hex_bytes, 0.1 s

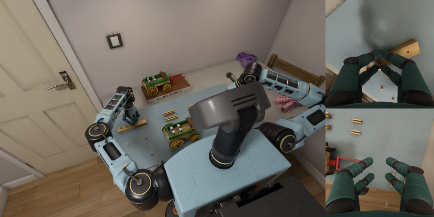R 304 644 635, -17 94 30, 87 0 49, 24, tips 19 -20 131, 19 20 131, -19 20 131, -19 -20 131. L -255 786 623, -2 99 -10, 98 0 -18, 0, tips 19 7 129, 19 -4 128, -19 -9 130, -19 10 130. Base. Camera 1629, -6 74 67, 100 8 0

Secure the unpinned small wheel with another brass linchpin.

800800800800800800C898008008008008008008008008008008008007FA8097B4800800800FFF800800800800800800800800800800800800800800800
